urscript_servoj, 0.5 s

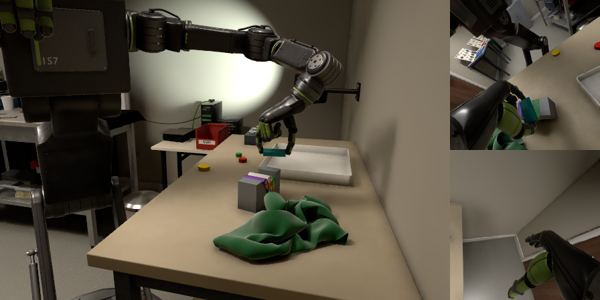R joints 88 23 -58 99 -124 108 -119, 521 -70 384, 0 0 -100, 100 0 0, 96, tips 15 -12 123, 21 106 124, 4 106 125, -13 107 122, -28 104 102. L joints 75 72 -88 79 119 -96 -122, 368 422 133, 1 0 -100, 62 78 0, 33, tips 15 -14 124, 15 -80 125, 6 -45 63, -10 -42 56, -22 -42 51. Torso joints 468. Base. Camera 1008 -81 346, -84 47 -26, 49 87 0
servoj([1.5399, 0.3974, -1.0105, 1.7353, -2.1661, 1.8766, -2.0772]) # right
rq_move(0) # right
set_thumb([0.015, -0.012, 0.123]) # right
set_index([0.021, 0.106, 0.124]) # right
set_middle([0.004, 0.106, 0.125]) # right
set_ring([-0.013, 0.107, 0.122]) # right
set_little([-0.028, 0.104, 0.102]) # right
servoj([1.3046, 1.2489, -1.5289, 1.3861, 2.0774, -1.6839, -2.1347]) # left
rq_move(166) # left
set_thumb([0.015, -0.014, 0.124]) # left
set_index([0.015, -0.080, 0.125]) # left
set_middle([0.006, -0.045, 0.063]) # left
set_ring([-0.010, -0.042, 0.056]) # left
set_little([-0.022, -0.042, 0.051]) # left
set_torso([0.468])
set_base([0.000, 0.000, 0.0000])

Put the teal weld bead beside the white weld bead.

servoj([1.5382, 0.3971, -1.0117, 1.7374, -2.1675, 1.8762, -2.0754]) # right
servoj([1.2990, 1.1767, -1.5915, 1.4624, 1.9560, -1.7435, -2.3558]) # left
rq_move(206) # left
set_thumb([0.016, -0.029, 0.122]) # left
set_index([0.016, -0.065, 0.124]) # left
set_little([-0.022, -0.042, 0.050]) # left
set_torso([0.469])
set_base([0.000, 0.000, -0.0003])
